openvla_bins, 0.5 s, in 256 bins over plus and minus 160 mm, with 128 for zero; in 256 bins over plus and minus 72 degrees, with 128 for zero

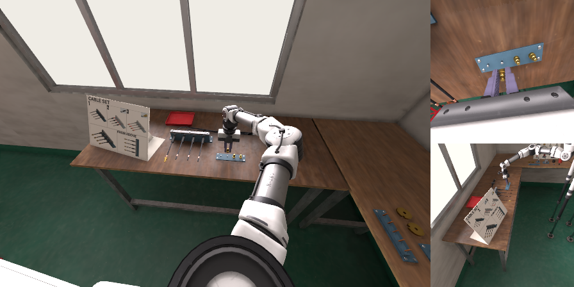R 70 36 878, -2 81 59, 100 7 -7, 14. Base. Camera 1475, 0 -70 -71

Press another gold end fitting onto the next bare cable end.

75 125 95 167 131 125 0 128 128 128
